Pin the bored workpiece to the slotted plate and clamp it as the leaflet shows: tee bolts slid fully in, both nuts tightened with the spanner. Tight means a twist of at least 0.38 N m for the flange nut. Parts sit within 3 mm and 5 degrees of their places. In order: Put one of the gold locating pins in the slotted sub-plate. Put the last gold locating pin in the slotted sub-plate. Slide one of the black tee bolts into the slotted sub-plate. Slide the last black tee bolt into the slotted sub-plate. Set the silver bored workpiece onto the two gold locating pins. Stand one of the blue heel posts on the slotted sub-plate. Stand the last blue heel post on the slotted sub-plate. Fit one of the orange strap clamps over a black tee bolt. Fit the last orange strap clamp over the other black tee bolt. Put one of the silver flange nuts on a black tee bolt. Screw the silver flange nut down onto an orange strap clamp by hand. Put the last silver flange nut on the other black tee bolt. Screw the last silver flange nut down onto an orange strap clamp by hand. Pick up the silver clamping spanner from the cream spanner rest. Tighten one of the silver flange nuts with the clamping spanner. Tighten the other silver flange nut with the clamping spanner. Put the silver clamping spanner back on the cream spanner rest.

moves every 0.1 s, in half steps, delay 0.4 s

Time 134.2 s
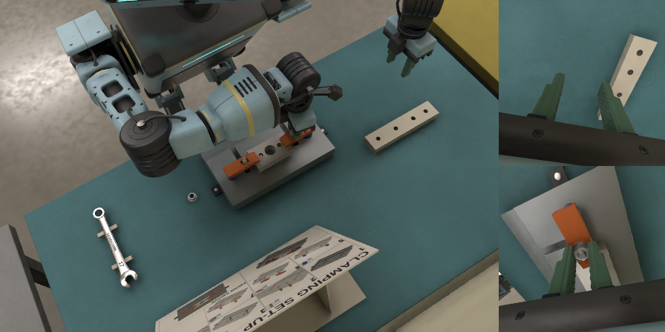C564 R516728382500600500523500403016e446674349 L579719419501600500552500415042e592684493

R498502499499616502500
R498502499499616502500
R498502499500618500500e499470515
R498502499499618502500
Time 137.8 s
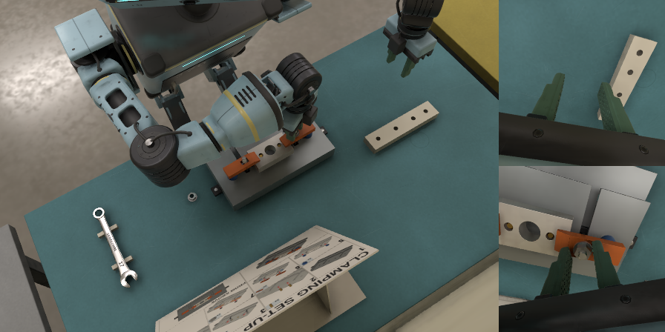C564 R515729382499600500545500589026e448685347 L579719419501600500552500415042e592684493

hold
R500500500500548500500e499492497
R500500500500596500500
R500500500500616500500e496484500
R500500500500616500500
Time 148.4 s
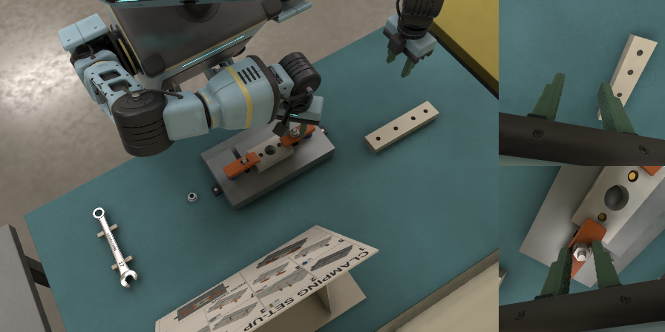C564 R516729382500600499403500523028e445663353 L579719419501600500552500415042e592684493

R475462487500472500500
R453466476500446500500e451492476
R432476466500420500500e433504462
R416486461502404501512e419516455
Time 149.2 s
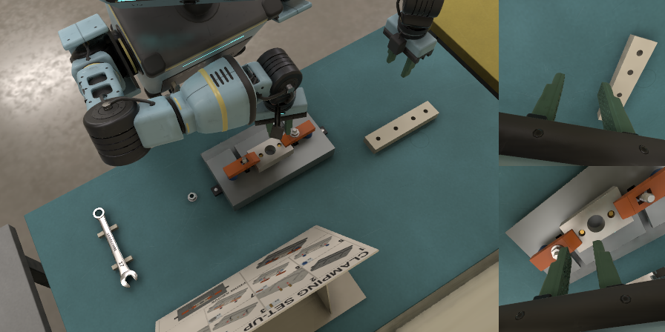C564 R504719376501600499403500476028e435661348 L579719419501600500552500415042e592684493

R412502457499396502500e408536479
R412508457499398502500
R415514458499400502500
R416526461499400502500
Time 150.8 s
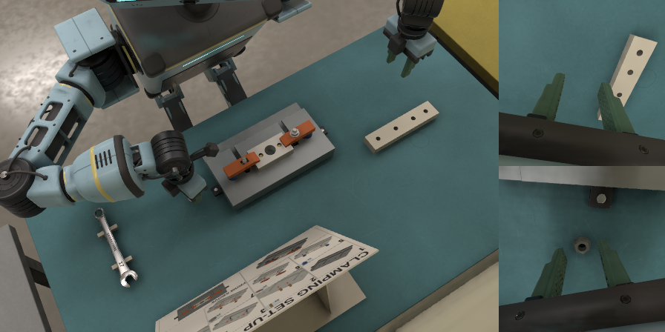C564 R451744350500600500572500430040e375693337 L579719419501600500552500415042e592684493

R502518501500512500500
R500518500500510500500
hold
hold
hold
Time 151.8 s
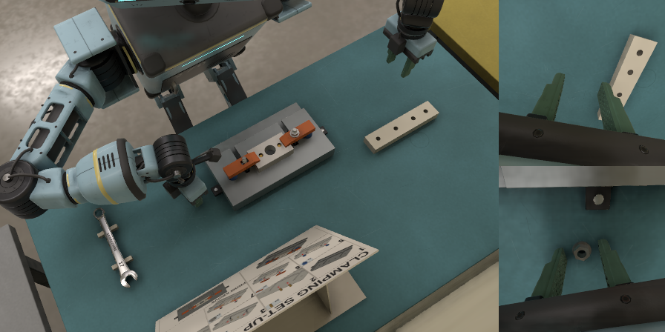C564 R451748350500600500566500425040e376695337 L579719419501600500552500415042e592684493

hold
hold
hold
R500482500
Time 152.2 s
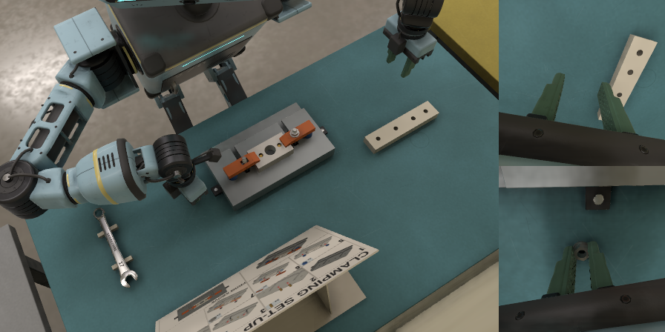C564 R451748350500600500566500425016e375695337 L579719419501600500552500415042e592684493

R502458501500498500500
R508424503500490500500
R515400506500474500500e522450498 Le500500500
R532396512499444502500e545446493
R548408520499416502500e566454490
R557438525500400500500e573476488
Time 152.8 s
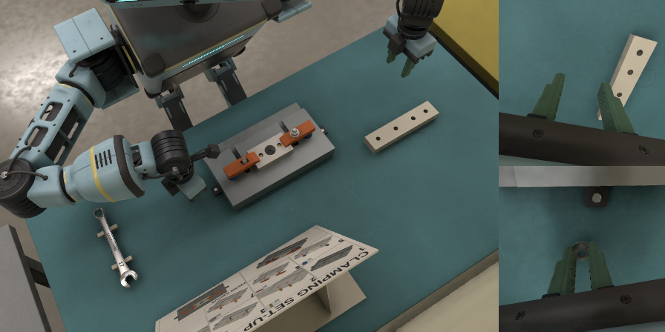C564 R451741350500600500567500426016e376693337 L579719419501600500552500415042e592684493

R561466525500394500500e573492488
R561486525500390500500e571494492
R561496525500388500500e566484499
R561502525500390500500e564490500
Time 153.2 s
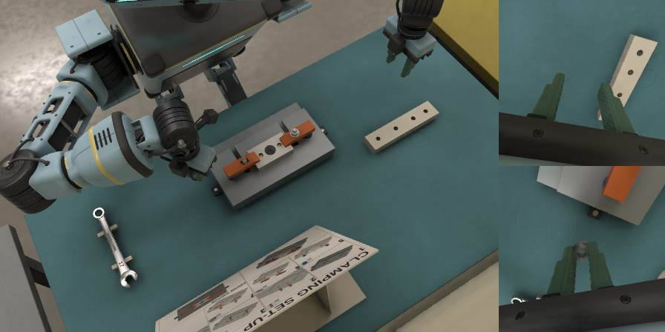C564 R459720354500600500594500465016e385683335 L579719419501600500552500415042e592684493

R561504525500392500500e570506500
R557508523501400498500e563510502
R548512520501414498500e545494506
R531518514500442500500e530488507
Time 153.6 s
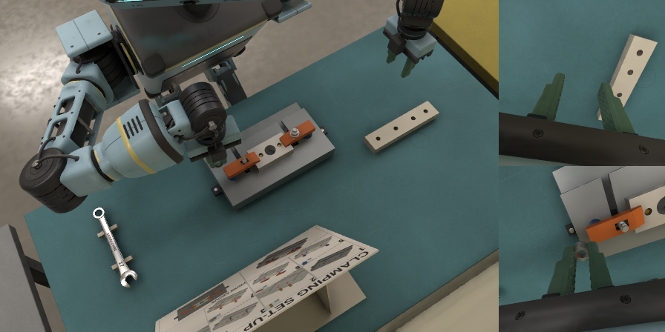C564 R473717359499600500589501545016e400680334 L579719419501600500552500415042e592684493

R514520507500470500500
R506514502
hold
R500500500500500500500
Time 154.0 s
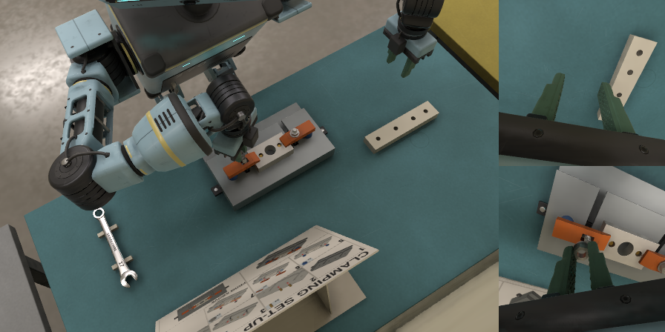C564 R484720364499600500540500592016e414680335 L579719419501600500552500415042e592684493

hold
R500500500
R500506500
R500512500
R498514499
R498514499
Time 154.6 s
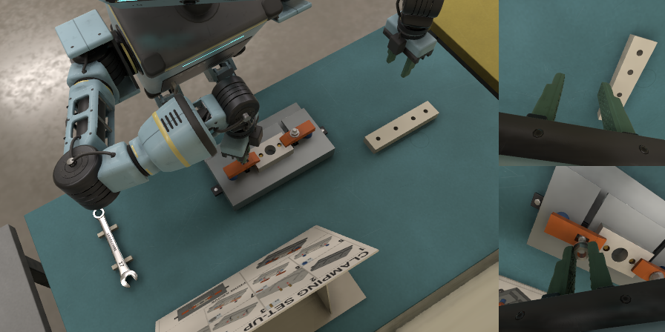C564 R485722365499600500532500595016e416680335 L579719419501600500552500415042e592684493

R499514502
R500514500
R500514500
R500512500
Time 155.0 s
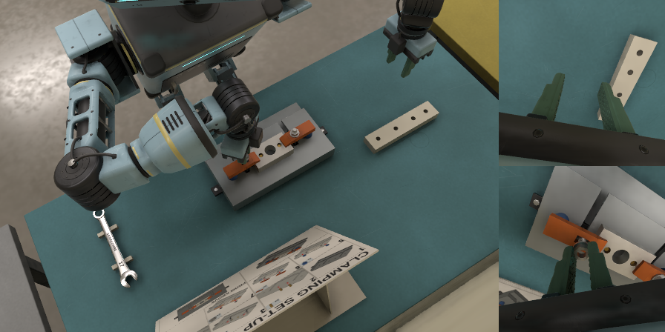C564 R485724365499600500532500595016e415681335 L579719419501600500552500415042e592684493

hold
R500502500
hold
hold
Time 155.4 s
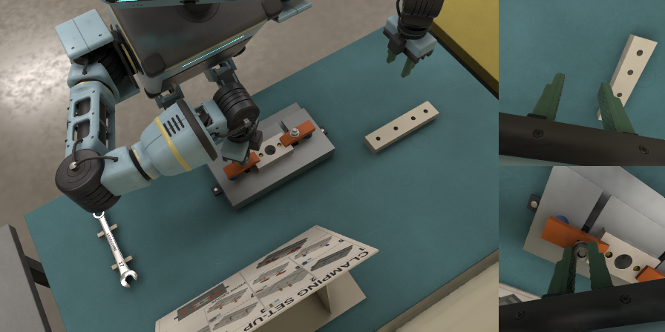C564 R485727365499600500532500595016e415683335 L579719419501600500552500415042e592684493

R500502500500546500500
R500502500500594500500e497482503
R500502500500614500500
R500502500500616500500
R501502498500614500500e497484503
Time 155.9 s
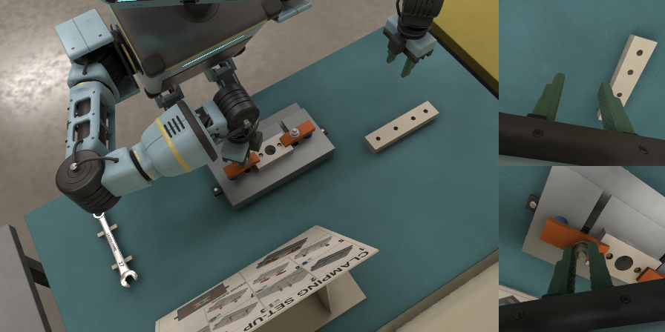C564 R485728365499600500536500593016e415684335 L579719419501600500552500415042e592684493

R498502499500614500500
R498502499500616500500e494480504
R498502499500614500500
R498502499499614502500e498478506
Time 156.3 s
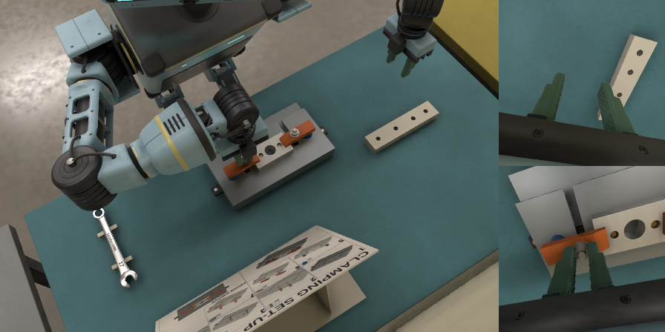C564 R485728365500600500593500536016e415681335 L579719419501600500552500415042e592684493

R498502499499614502500
R500502500499614502500e499472508
R498502499500614500500
R498502499500614500500
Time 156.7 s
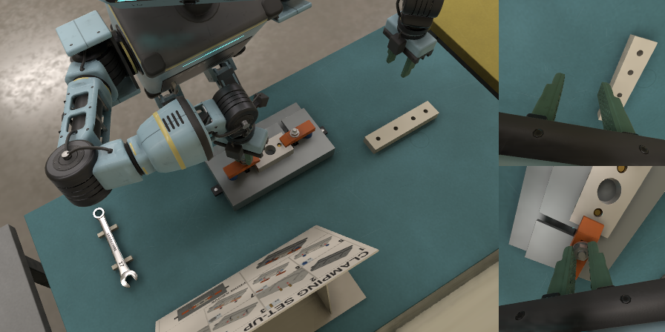C564 R485728365501600500588500453016e413677336 L579719419501600500552500415042e592684493

R498504499500614500500e499478508
R500504500499616502500
R500504500499616502500e502472511
R498504499500616500500
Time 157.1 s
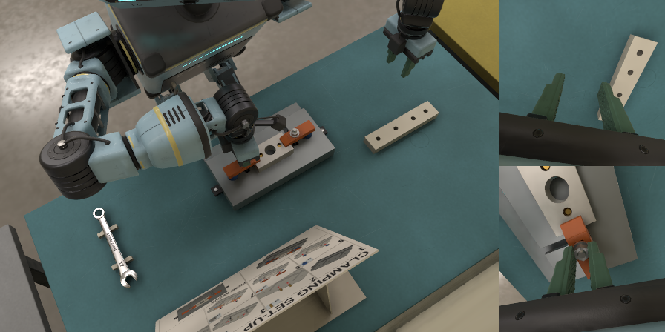C564 R485728365501600500523500403016e413671337 L579719419501600500552500415042e592684493

R498504499500614500500e500472513
R500504500499614502500
R500504500499614502500
R500504500500614500500e501470515
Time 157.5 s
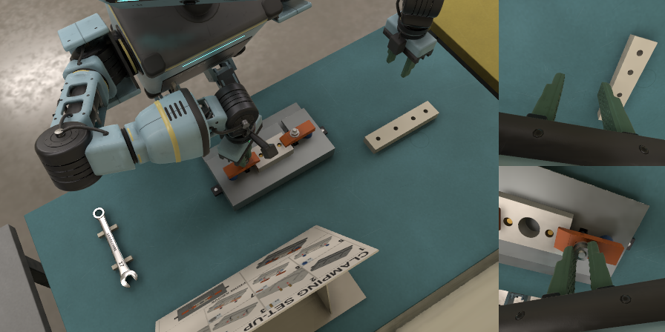C564 R485728365500600500441500419016e413666339 L579719419501600500552500415042e592684493

R498504499500614500500
R498504499500614500500
R500504500499606502500e506470519
R500504500499568502500
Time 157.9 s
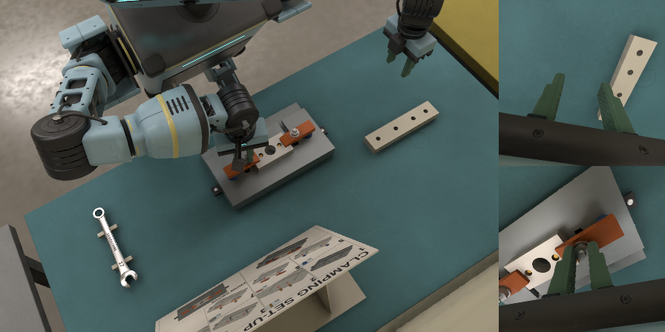C564 R485728365500600500400500491016e413660342 L579719419501600500552500415042e592684493

R500504500499516502510
R498502499500454500500e498536478
R498500499500406500500
R501500498500388500500
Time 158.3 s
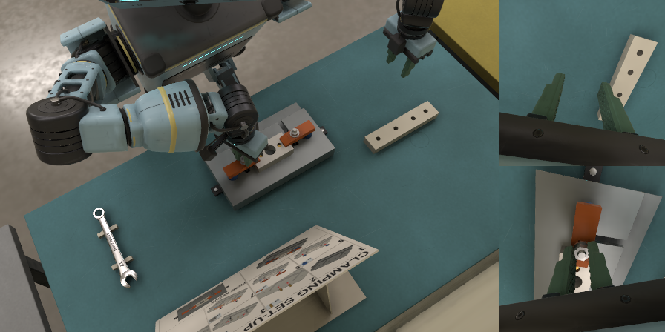C564 R485728365500600500424500565016e413654346 L579719419501600500552500415042e592684493

R502498501500382500500e501528485
R502498501500384500500
R500500500500384500500e500524489
R500502500502384501500
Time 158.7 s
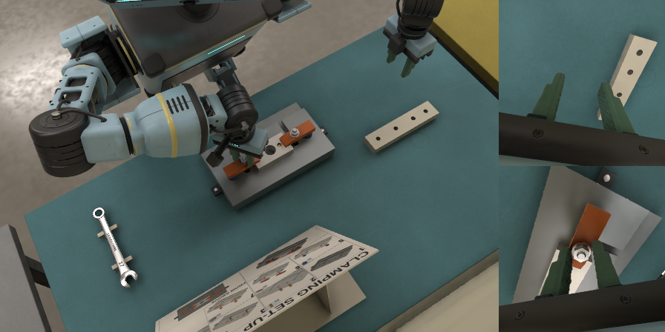C564 R485728364500600500404500529026e413659343 L579719419501600500552500415042e592684493

R500500500502382501500
R500500500500382500500e501522492
R500500500500384500500
R499498502500384500500
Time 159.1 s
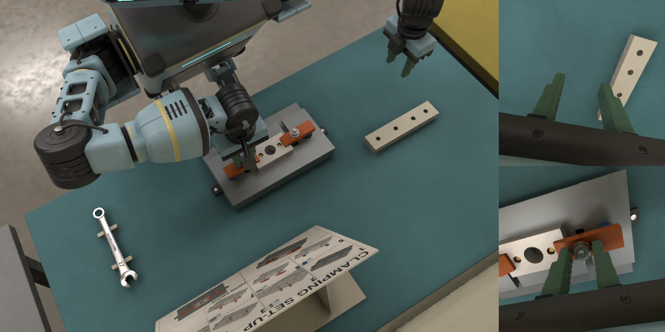C564 R485728365500600499416500445026e413665340 L579719419501600500552500415042e592684493

R500500500500382500500e501524492
R500502500500384500500
R500500500500384500500e500520494
R500500500500388500500e501512496
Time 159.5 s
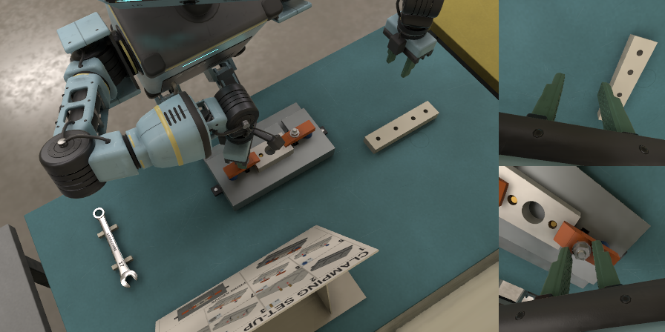C564 R485728365500600500488500401026e413670338 L579719419501600500552500415042e592684493

R500500500500392500500e503506499
R500500500500390500500e501508498
R500500500500386500500
R500500500500384500500e501516496
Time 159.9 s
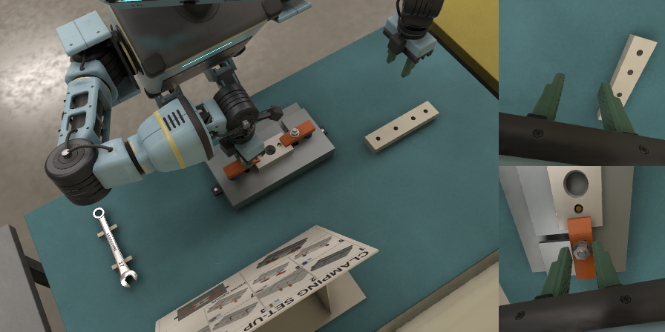C564 R485728365500600500568500427026e414676336 L579719419501600500552500415042e592684493

R500502500500382500500
R500500500500384500500
R500500500500384500500e501516496
R500500500500384500500
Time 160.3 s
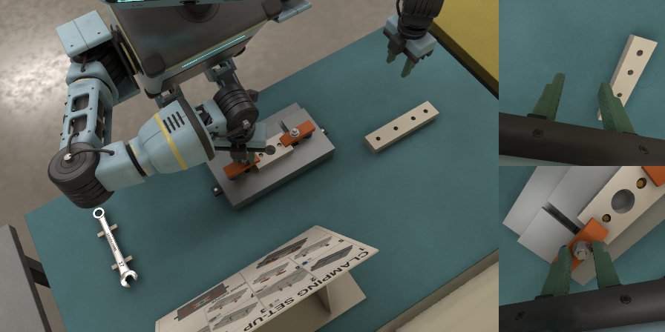C564 R485728365500600500600500501026e414678336 L579719419501600500552500415042e592685493

R500500500500386500486
R500500500500422500500e501510498
R500500500500468500500
R500500500
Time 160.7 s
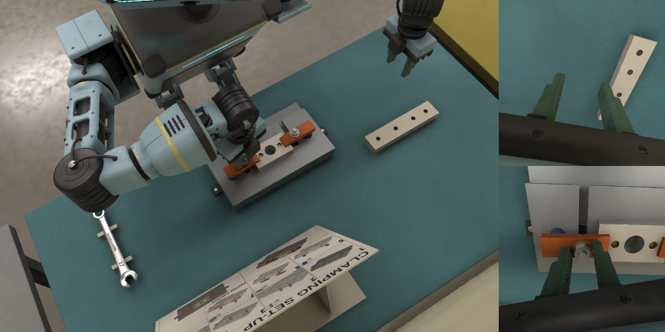C564 R485728365500600500563500577026e415682335 L579719419501600500552500415042e592685493

hold
hold
R500500500500548500500
R500500500500598500500
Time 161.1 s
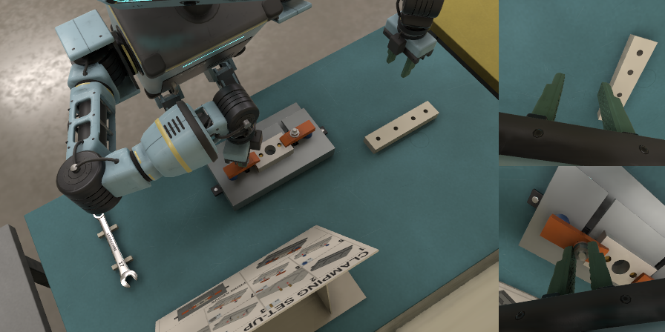C564 R485728365499600500522500598016e415684334 L579719419501600500552500415042e592685493

R500500500500616500500e495482502
R500500500500616500500
R500500500500616500500e494476504
R500500500500616500500
R500500500500618500500
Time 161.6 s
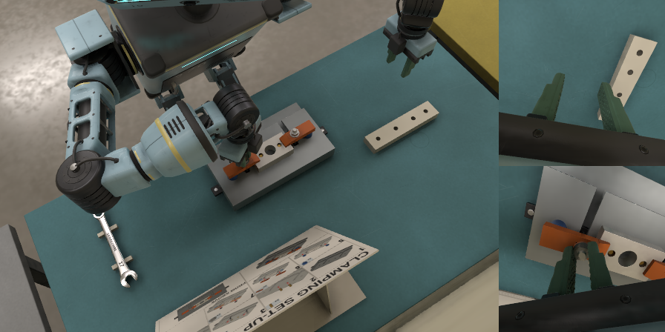C564 R485728365500600500554500584016e415684335 L579719419501600500552500415042e592685493

R500500500500618500500e498478506
R500500500500618500500
R500500500499618502500
R500500500499616502500e498478506
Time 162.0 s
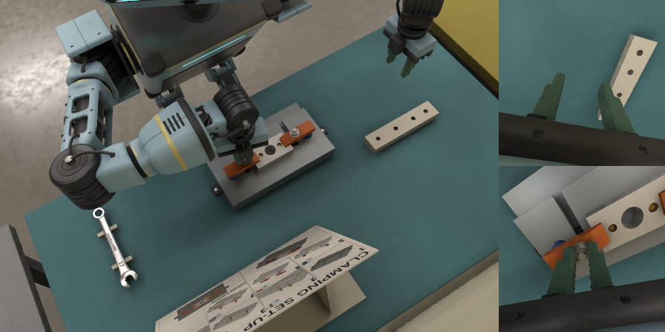C564 R485728365500600500599500513016e414679335 L579719419501600500552500415042e592684493

R498500499500616500500
R498500499500618500500e495472509
R498500499500618500500
R500502500499616502500
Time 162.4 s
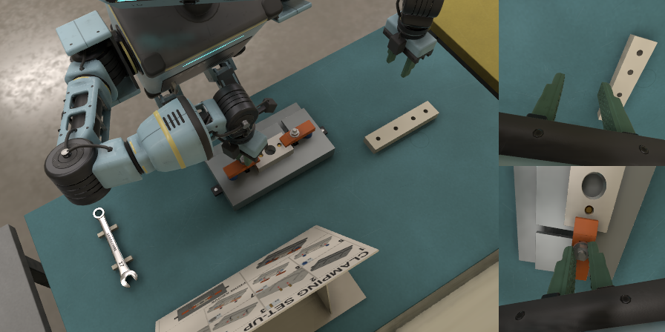C564 R485728365500600500573500431016e414675336 L579719419501600500552500415042e592684493

R500502500499616502500e501476509
R498502499499618502500
R498502499500618500500e500470513
R498502499500618500500
